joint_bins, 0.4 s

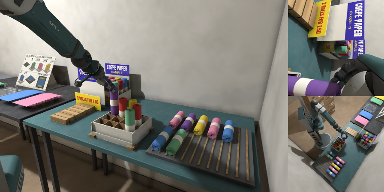R joints 50 15 115 -3 -54, 424 -460 179, -10 -64 -76, 99 -16 1, 33, tips 16 22 124, 21 70 125, 4 71 125. Torso joints 558. Base. Camera -407 -233 432, 85 -41 -32, -43 -90 0

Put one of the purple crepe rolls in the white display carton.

128 131 131 122 128 49 128 128 128 128 128 128 128 128 128 128 128 128 128
